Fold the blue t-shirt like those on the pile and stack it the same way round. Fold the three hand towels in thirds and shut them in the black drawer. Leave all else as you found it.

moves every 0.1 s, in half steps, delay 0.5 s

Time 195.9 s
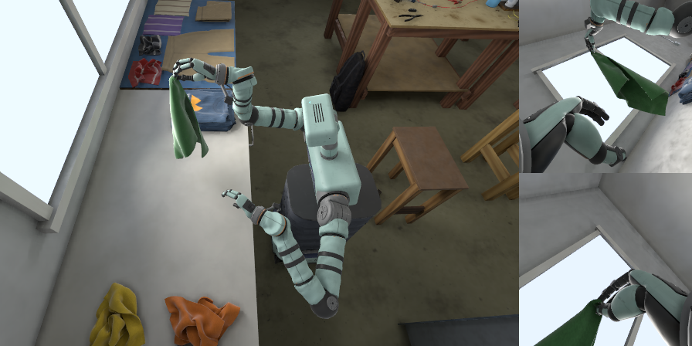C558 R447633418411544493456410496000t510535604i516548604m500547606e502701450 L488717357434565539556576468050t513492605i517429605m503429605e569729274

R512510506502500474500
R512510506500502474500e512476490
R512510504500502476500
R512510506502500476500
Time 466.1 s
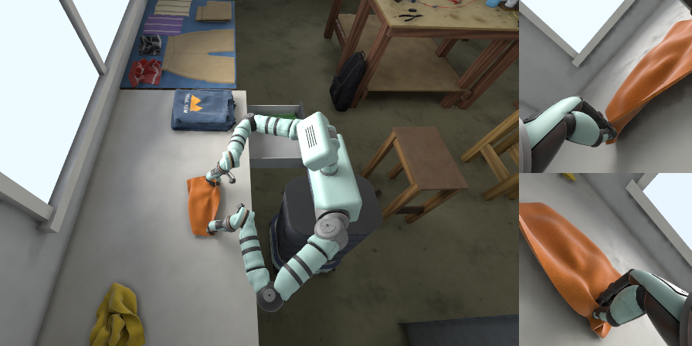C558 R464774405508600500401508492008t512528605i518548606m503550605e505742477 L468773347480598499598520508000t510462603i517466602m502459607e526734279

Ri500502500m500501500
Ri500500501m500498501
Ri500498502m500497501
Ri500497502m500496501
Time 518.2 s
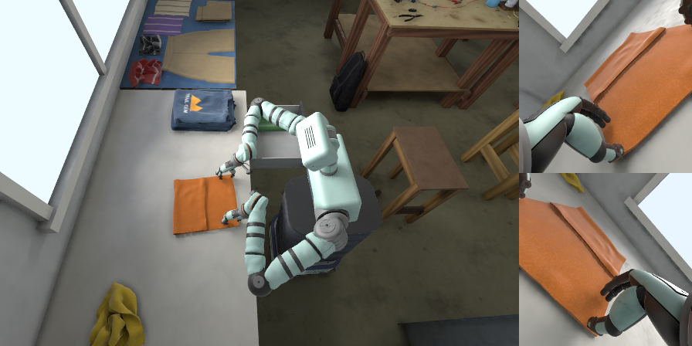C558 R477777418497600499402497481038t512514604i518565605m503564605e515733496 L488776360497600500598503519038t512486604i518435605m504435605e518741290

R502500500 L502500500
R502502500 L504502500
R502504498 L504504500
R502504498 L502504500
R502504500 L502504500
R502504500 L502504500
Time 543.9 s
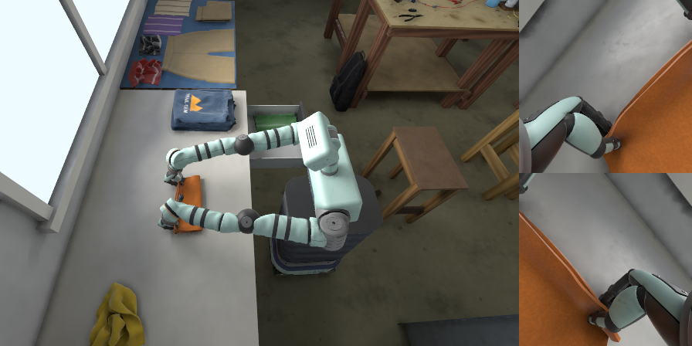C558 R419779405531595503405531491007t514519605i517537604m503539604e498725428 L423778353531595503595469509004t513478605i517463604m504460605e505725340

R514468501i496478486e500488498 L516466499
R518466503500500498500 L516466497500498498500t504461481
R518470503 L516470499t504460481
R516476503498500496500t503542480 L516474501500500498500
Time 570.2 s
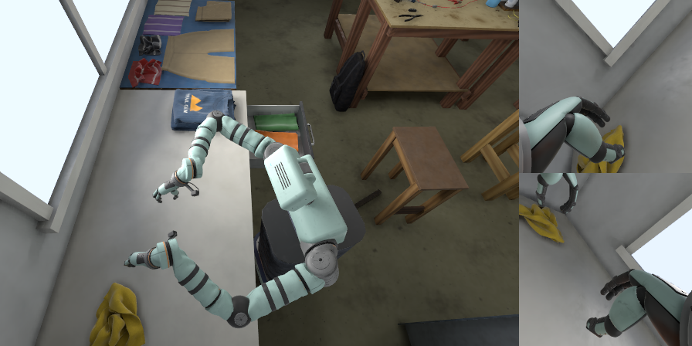C558 R423740367484599495406483470041t513512604i518566605m504567605e467712449 L414737304483599500598517505042t513488604i518433605m503433605e501730267

L501506458506476500500t500502500i500500501m500501500
L501510456506476500500i500499500
L503512453506474500500i500499500
L501512450506472500500
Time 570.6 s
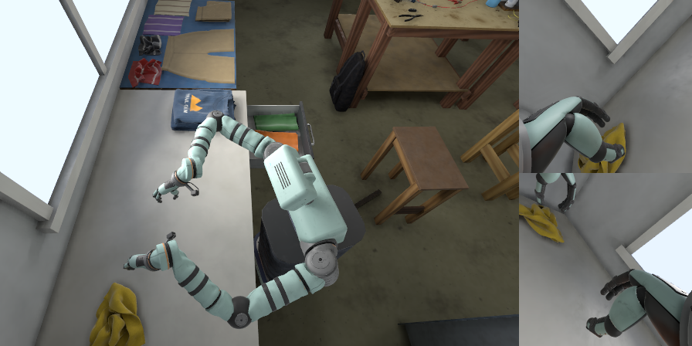C558 R423740368484599495406484470041t513512604i518566605m504567605e467712449 L414738301483599500598517511039t513486604i518435605m503434605e501730267

L501512450504472499500
L501514450506474500500
L501516450506472500500
L504518449506472500500
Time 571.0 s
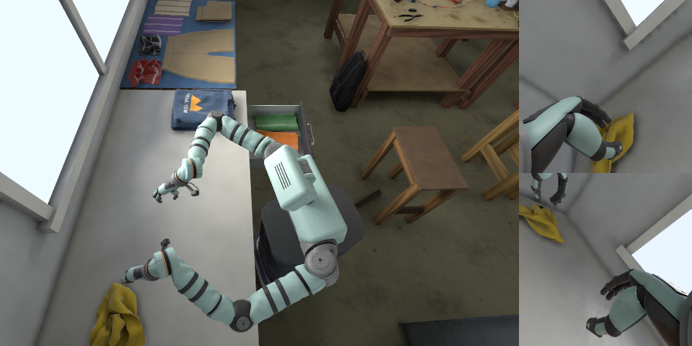C558 R423740367484599495406484470041t513512604i518566605m504567605e467712449 L414740292483599502595515529034t513483604i518437606m503436605e503731264

L506518447506472500500
L507518446506472500500
L507522446508472501500
L508524448510472503500
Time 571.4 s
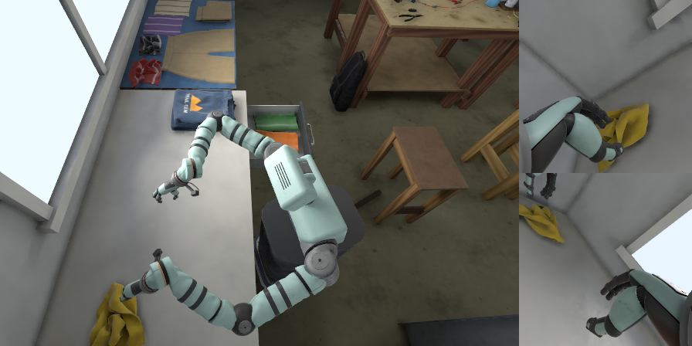C558 R423740367484599495406483470041t513512604i518566605m504567605e467712449 L413743281483599504587513548036t513485604i518437606m503436605e504733262

L509528446510474503500
L508530448508474502500
L507530452507474504500
L506528456507476504500
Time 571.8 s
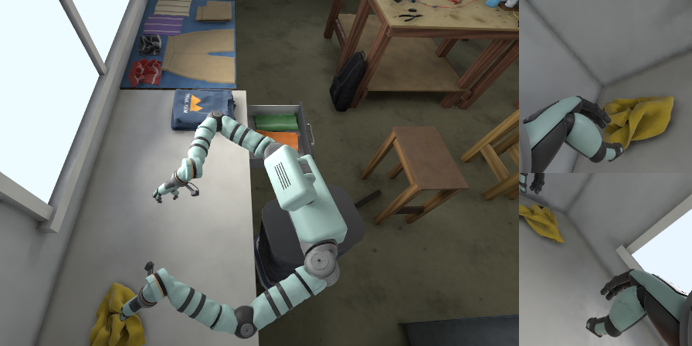C558 R423740367484599495406484470041t513512604i518566605m504567605e467712449 L414748269483598505574510566036t513485604i518437606m503436605e505734260

L506532460508478502500
L505534466506478502500
L501536471506480502500
L499532477505484504500e496500507
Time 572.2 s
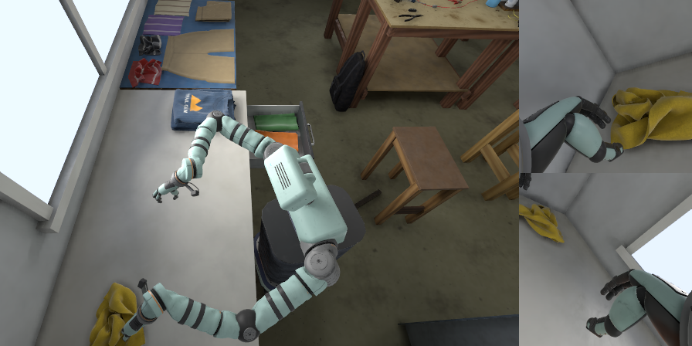C558 R423740367484599495406484470041t513512604i518566605m504567605e467712449 L415756257479597509557505582036t513485604i518437606m503436605e508738258

L500518487503490503500
hold
hold
hold
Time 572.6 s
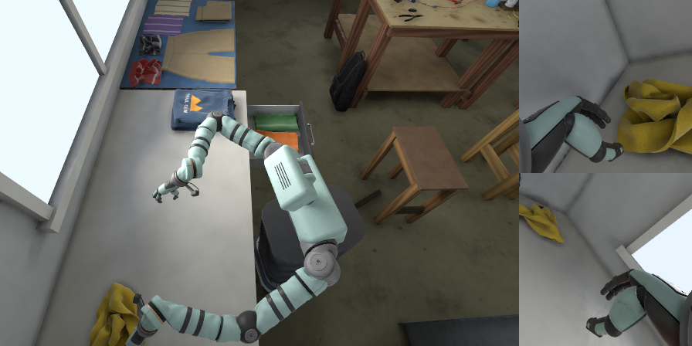C558 R423740367484599495406483470041t513512604i518566605m504567605e467712449 L415763249476597510544501590036t513485604i518437606m503436605e509740258

hold
hold
L503498503
hold
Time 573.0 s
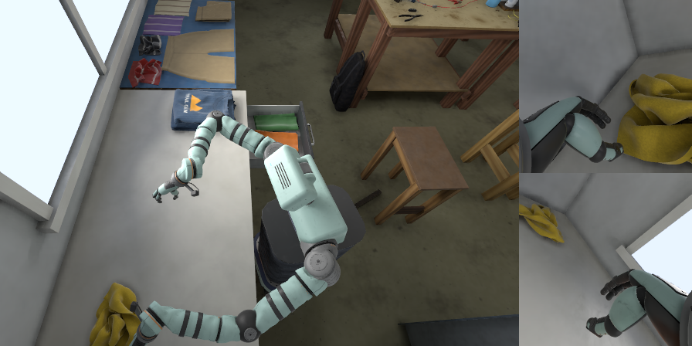C558 R423740367484599495406484470041t513512604i518566605m504567605e468712449 L414768245474596511536499593036t513485604i518437606m503436605e508740258

hold
L502496501
hold
L504498501t500502500i500498500m500498500
L504508501499500497500
L502518501499498497500
L501522503499496497500
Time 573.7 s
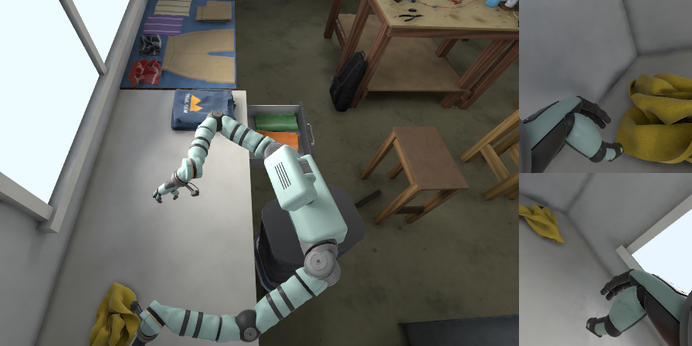C558 R423740367484599495406484470041t513512604i518566605m504567605e467712449 L414768246474596511536500593036t513485604i518437606m503436605e508740258

L504522501499496497500
L504520501499498497500
L503520503499498497500
L503512503
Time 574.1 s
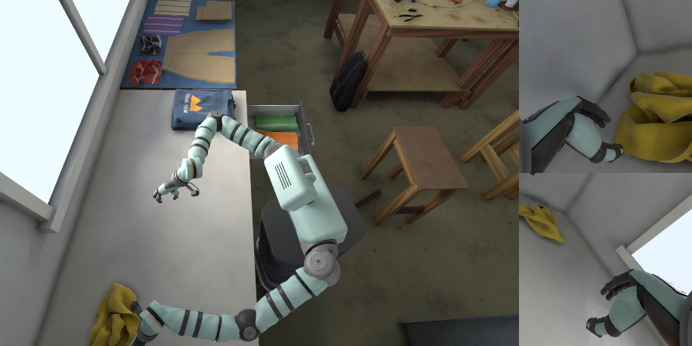C558 R423740367484599495406483470041t513512604i518566605m504567605e467712449 L414770246475596510536500593039t513486604i518435605m503434605e508740259

hold
hold
hold
hold
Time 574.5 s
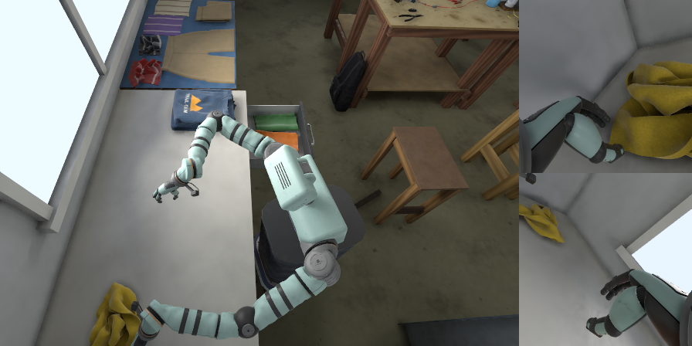C558 R423740367484599495406484470041t513512604i518566605m504567605e467712449 L414775246477597509534500594039t513487604i518435605m503434605e507742261

L502500501
L502502501
L502502501
L502504501
L504504501
L503504503
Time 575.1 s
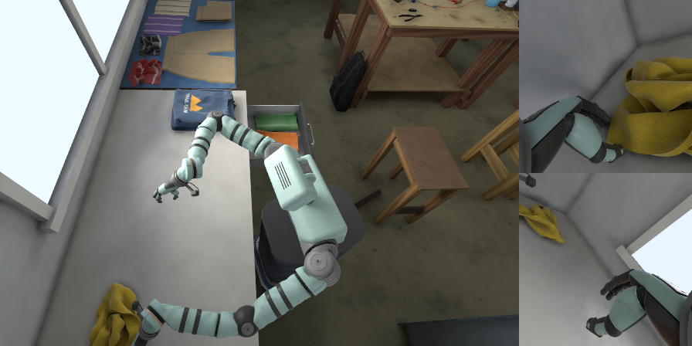C558 R423740367484599495406483470041t513512604i518566605m504567605e468712449 L414777246477597508533500594039t513487604i518435605m503434605e507742262

L501504503
hold
hold
hold
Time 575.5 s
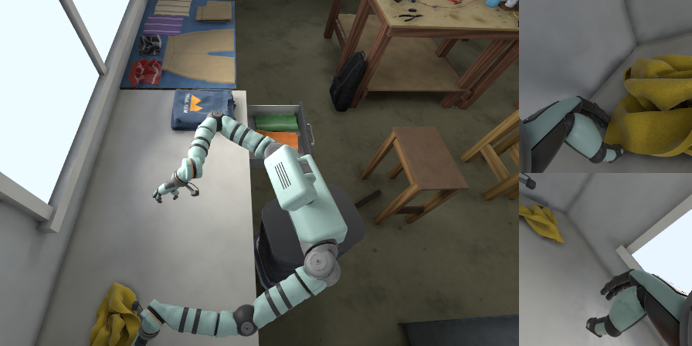C558 R423740367484599495406484470041t513512604i518566605m504567605e467712449 L413778246477597508533500594039t513487604i518435605m503434605e507742262

L503504503t500501501
Lm500500502
hold
L502506501503500499500
Lm500501501
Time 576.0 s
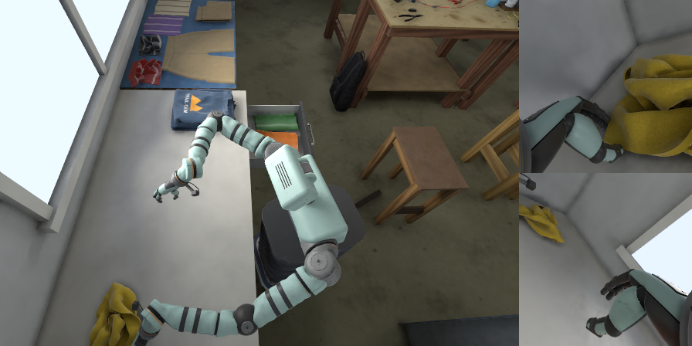C558 R423740367484599495406483470041t513512604i518566605m504567605e467712449 L413778246477597508533500594040t513487604i518435605m503434604e507742263

hold
L503506503t500494500i500505500m500505501
L503504503m500505500
Li500505500
Lt500494500i500506500m500506500
Lt500494499i500506500
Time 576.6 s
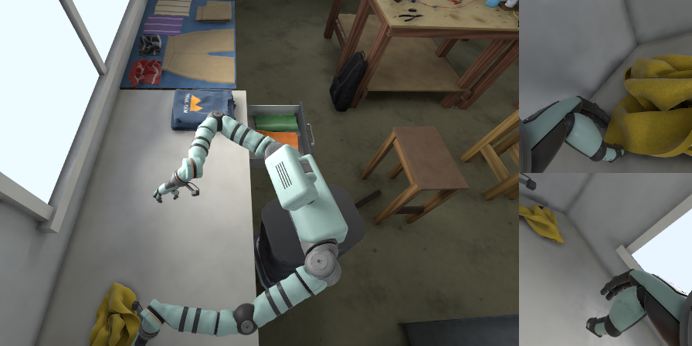C558 R423740367484599495406483470041t513512604i518566605m504567605e467712449 L413778246477597508533500594040t513487605i518435605m503435605e506742263

L504502501t500494499i500506499m500505500
Lt499495500i500506500m500505500
Li500505500m500505500
Lt500496500i500505500m500504500
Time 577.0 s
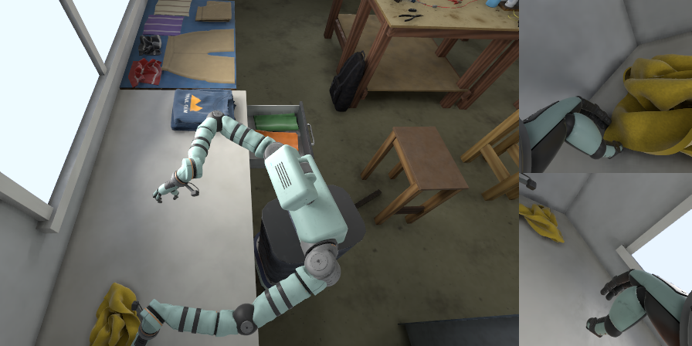C558 R423740367484599495406484470041t513512604i518566605m504567605e467712449 L413778246477597508533500594029t513481605i518441606m504438605e506742263

Lt500494500i500506500m500504501
Li500506500m500504501
L504504501t500494500i500506500m500504501
Lt500494499i500507499m500505500
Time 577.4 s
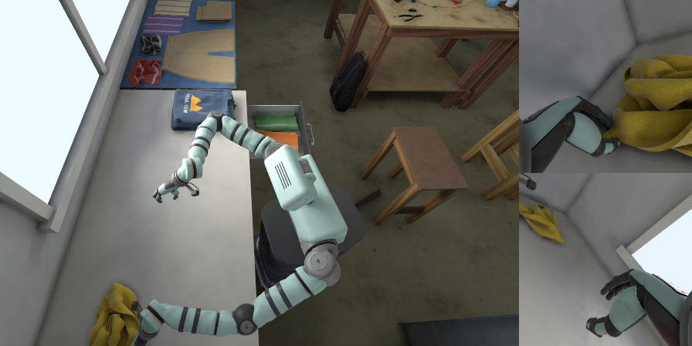C558 R423740367484599495406483470041t513512604i518566605m504567605e467712449 L413778246477597508533500594018t513476605i518447605m504443605e506742263

Lt500493499i500507498m500505500
Lt499493499i500507498m500505500
Lt499497499i499503499m500505500
Lm500504500
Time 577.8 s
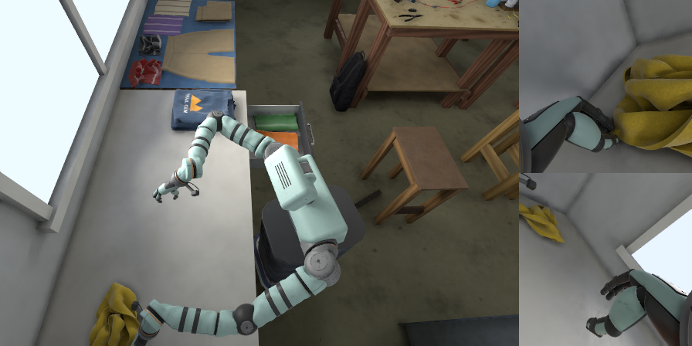C558 R423740367484599495406483470041t513512604i518566605m504567605e467712449 L413778246477597508533500594008t513471605i518453606m504448605e506742263

L505492504500502500500m500504500
L510484509500504500500t500497499m500504500
L511476512502506501500m500505500
L513466513502506501500m500505500
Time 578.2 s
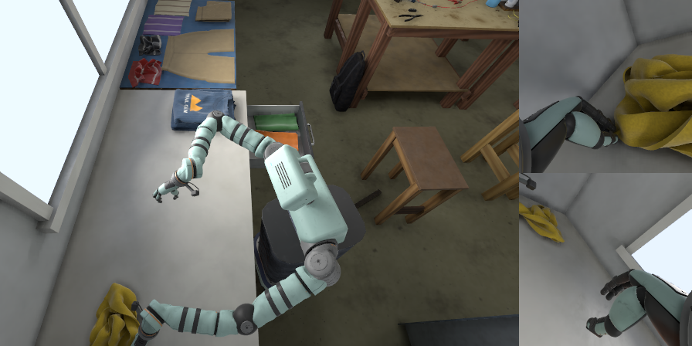C558 R423740367484599495406483470041t513512604i518566605m504567605e467712449 L413778246477597508533500594003t513470606i519455606m504453605e506742263

L515462513500508500500t501489497i500507498m500502499
L513462513500508500500t503475490i499516493m500506495
L511464512502506501500t505464481i497524487m501510492
L511466512500506500500t505464479i497526486m501510494
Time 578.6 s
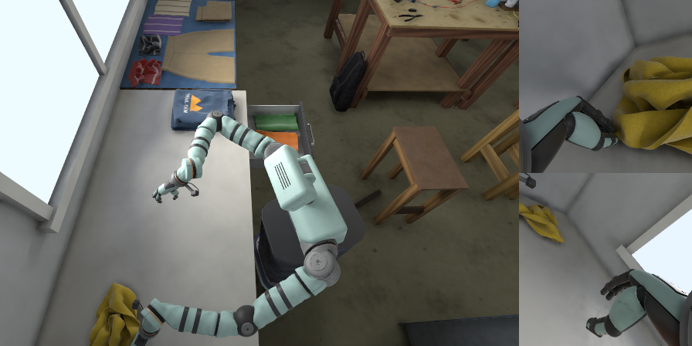C558 R423740367484599495406484470041t513512604i518566605m504567605e467712449 L414776247477597509535500594002t512471605i518456606m504457606e507743262

L510474509501506498500m501507496
Lt506473483
L503496503t506473483m501509495
Lt504482491i498513494m501504498
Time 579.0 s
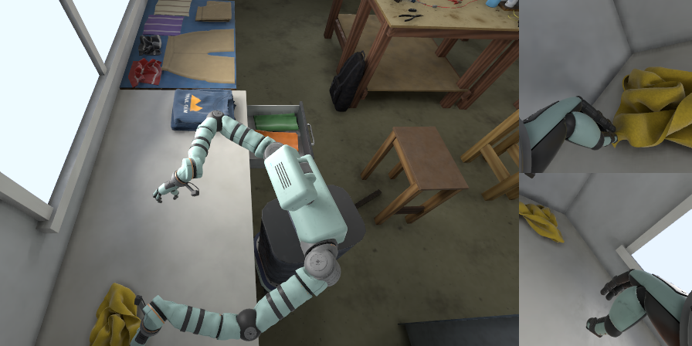C558 R423740367484599495406483470041t513512604i518566605m504567605e468712449 L416769250477597510540500592000t512467605i517455606m503462603e509742259

Lt503484492i498511494m500504498
hold
Lt503483492m500504498
Lt506472482i497520488m501508495
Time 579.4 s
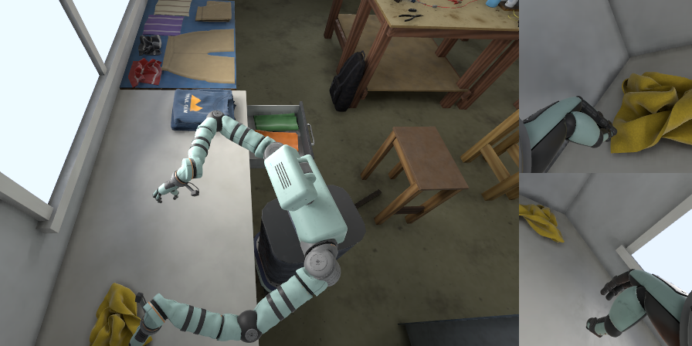C558 R423740367484599495406483470041t513512604i518566605m504567605e468712449 L417765251478597511543499590000t512459602i518462604m504462603e509741258

Lt506473483i497519489
L502498501496508499500t504484491i498509495m500501498
L502498501493518496500t501508500i500491500m499486502
L503500499492522493500t501523502i500475502m499475503
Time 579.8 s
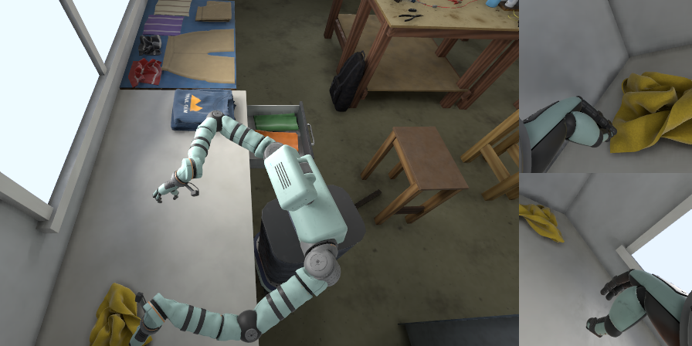C558 R423740367484599495406483470041t513512604i518566605m504567605e467712449 L417765252479597511543499590000t511459602i518461604m503461603e509741258

L503502497490524493500t500526503i498475502m500480502
L503506497489526494500t501521503i499484501m500488500
L503512499490528493500i499494499
L503516499490528493500
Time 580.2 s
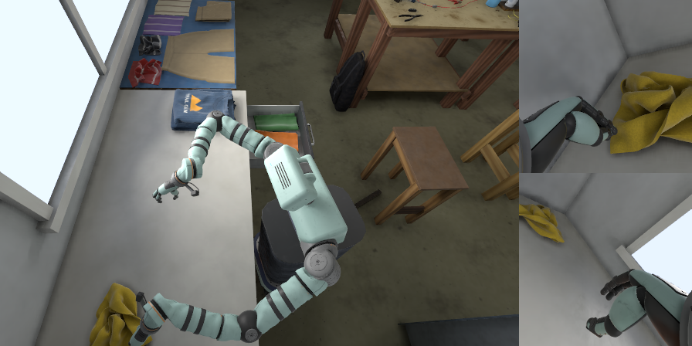C558 R423740367484599495406483470041t513512604i518566605m504567605e467712449 L417765252480597510547500588000t512458602i520462604m504459603e509741258

L501516498490528493500t500502500
L501518498489524494500
L501522498490520497500
L501526496492516498500
